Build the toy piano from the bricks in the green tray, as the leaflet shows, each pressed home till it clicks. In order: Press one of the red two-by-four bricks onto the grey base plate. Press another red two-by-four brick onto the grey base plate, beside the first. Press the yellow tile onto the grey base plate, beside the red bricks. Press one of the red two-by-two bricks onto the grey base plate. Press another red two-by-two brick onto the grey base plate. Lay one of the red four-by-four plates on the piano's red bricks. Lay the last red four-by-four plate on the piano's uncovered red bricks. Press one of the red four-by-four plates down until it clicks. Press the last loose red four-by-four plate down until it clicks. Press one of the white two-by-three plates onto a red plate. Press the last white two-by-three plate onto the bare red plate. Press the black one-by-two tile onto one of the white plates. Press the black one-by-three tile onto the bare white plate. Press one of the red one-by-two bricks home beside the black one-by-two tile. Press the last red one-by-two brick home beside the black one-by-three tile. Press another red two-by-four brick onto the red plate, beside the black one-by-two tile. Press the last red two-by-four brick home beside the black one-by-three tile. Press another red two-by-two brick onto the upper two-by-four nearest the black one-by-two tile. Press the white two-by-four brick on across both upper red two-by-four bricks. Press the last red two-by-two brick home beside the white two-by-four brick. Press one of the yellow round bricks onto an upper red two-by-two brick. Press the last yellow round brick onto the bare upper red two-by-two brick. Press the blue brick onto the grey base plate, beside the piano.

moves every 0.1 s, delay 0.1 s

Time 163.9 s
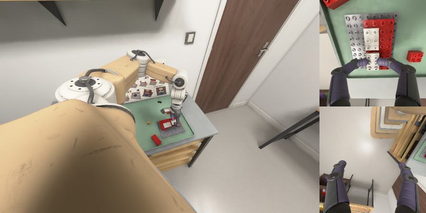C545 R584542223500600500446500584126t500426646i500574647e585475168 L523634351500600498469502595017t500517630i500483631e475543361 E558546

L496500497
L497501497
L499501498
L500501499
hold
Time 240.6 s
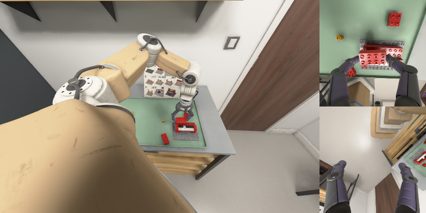C545 R584543223500600500446500584126t500426646i500574647e585475168 L534629351500600500600500501059t500538646i500463646e489532358 E558546

L499505499500503499500
hold
hold
hold
hold
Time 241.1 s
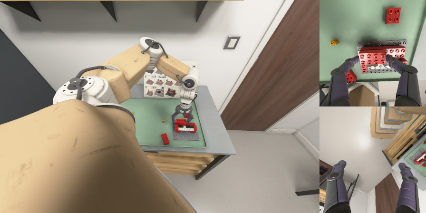C545 R584543223500600500446500584126t500426646i500574647e585475168 L534632351501600500600499496059t500538646i500463646e489533358 E558546

hold
hold
L498498499
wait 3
L500500498
L499501497500500501500
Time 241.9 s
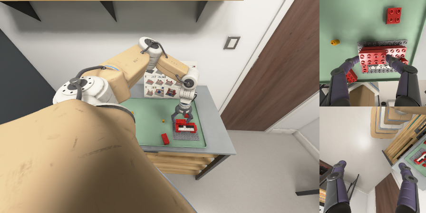C545 R584543223500600500446500584126t500426646i500574647e585475168 L534632350501600500600499496059t500538646i500463646e488533358 E558546

L499501497
L499501498
L499501499
L499501499
L500501499
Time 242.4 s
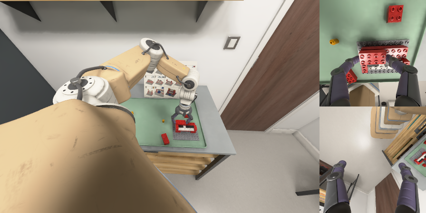C545 R584543223500600500446500584126t500426646i500574647e585475168 L534633350500600500600500496059t500538646i500463646e489534358 E558546

L500501499
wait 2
Lt500493499i500511499
L499499499t500498500i500504500
L499498499t500501500i500499500
L499497499t500503500i500497500
L500492499t500505500i500495500
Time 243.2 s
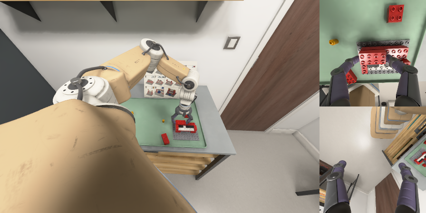C545 R585543223500600500446500584126t500426646i500574647e585475168 L534633350500600500600500496061t500539646i500461646e489534358 E558546

L499486499t500506500i500494500
L498484499t500504500i500496500
L496486499t500501500i500499500
L487491499
L478496500
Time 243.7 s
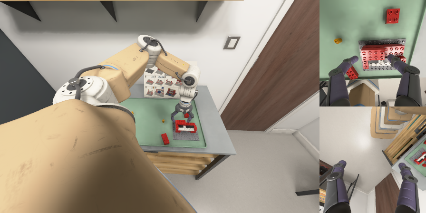C545 R584543223500600500446500584126t500426646i500574647e585475168 L532627350500600500600500496072t500544646i500456646e485531359 E558546

L480499501
L487501500
L494503499
L498505499
L500507499
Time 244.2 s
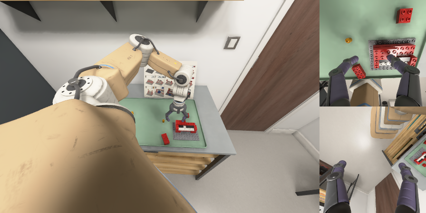C545 R585543223500600500446500584126t500426646i500574647e586475168 L525629351500600500600500496071t500544646i500457647e480531360 E558546

L499508499
L498508499
L498509499
L498508499
Lt500501501
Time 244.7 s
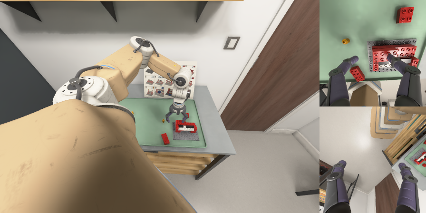C545 R585543223500600500446500584126t500426646i500574647e586476169 L526631351502600500600498496070t500543645i500457647e480533361 E558546

hold
hold
L496509499t500502502
L496511499t500503502
hold
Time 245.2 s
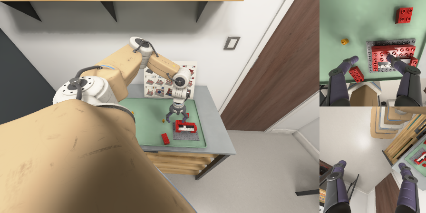C545 R585543224500600500446500584126t500426646i500574647e586476169 L527631352504600500600496496069t500542645i500457647e479533362 E558546

hold
Lt500504502
hold
Lt500505502
L496512499
hold
Lt500506503
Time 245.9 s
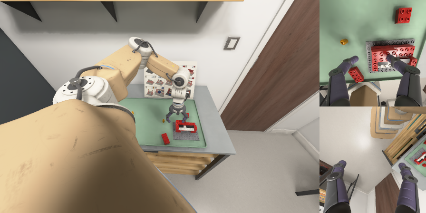C545 R585543224500600500446500584126t500426646i500574647e586476169 L527631352505600500600495496069t500542645i500457647e479533362 E558546

Lt500507503
hold
L495513499t500508502
hold
L496514499t500508502
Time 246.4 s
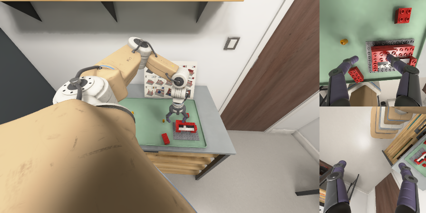C545 R585543224500600500446500584126t500426646i500574647e586476169 L527631352506600500600494496070t500543646i500457647e479533362 E558546

L496515498
hold
Lt500509501
hold
hold
L496500499
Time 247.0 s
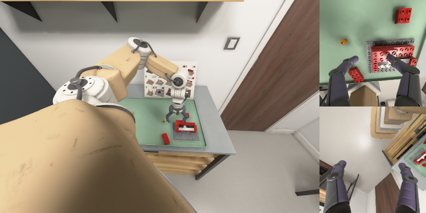C545 R585543224500600500446500584126t500426646i500574647e586476169 L527631352506600500600494497070t500543646i500457647e478534362 E558546

L497487499
L500477499
L499473498t500498500
L497482497t500494499
Lt500494499
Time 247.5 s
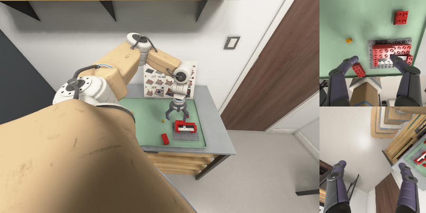C545 R584543223500600500446500584126t500426646i500574647e585475168 L525623351501600500600499496077t500550647i500457647e478529361 E558546

L500498499t500496499
Lt500498500
Lt500499500
hold
Lt500496500i500505500
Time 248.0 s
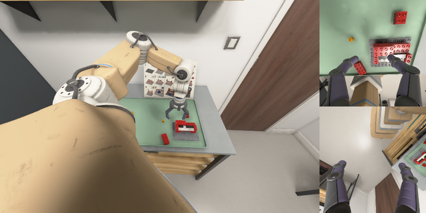C545 R584543223500600500446500584126t500426646i500574647e585475168 L525622351500600500600500496071t500544646i500457647e479528361 E558546

L501499499
L503500499t500495500i500505500
L505500498t500495500i500505500
L505500498t500495500i500505500
L505500498t500495500i500505500
L505500498t500495500i500505500
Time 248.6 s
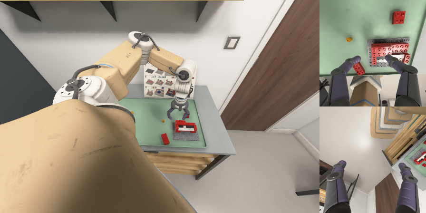C545 R585543223500600500446500584126t500426646i500574647e585475168 L527623351500600500600500496056t500537646i500464647e481529360 E558546

L504500498t500495500i500505500
L504501499t500495500i500505500
L505501499t500495500i500505500
L504501498t500495500i500505500
L504501498t500494500i500505500
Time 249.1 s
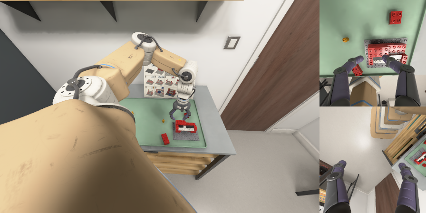C545 R585543223500600500446500584126t500426646i500574647e585475168 L530624350500600500600500496042t500529646i500471647e484529359 E558546

L504501499t500494500i500505500
L504501499t500494500i500505500
L504501499t500494500i500505500
L505501498t500494500i500505500
L505501498t500494500i500505500
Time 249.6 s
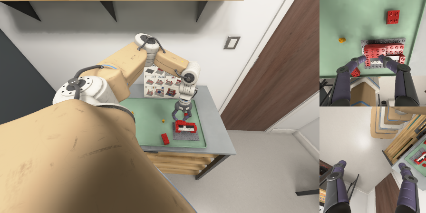C545 R584543223500600500446500584126t500426646i500574647e585475168 L533625350500600500600500496026t500520646i500478647e487530359 E558546

L504501499t500494500i500505500
L504501499t500494500i500505500
L504502498t500494500i500505500
L503502498i500505500
L501501499i500505500
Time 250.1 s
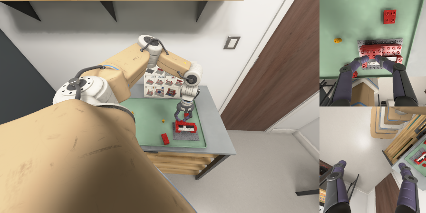C545 R584543223500600500446500584126t500426646i500574647e585475168 L535627350500600500600500496010t500511646i500485647e489531358 E558546

L500502499i500505500
L500504499t500497498i500505498
L499506499t500500499i500501500
L499508499t500501500i500501500
L500508499t500502501
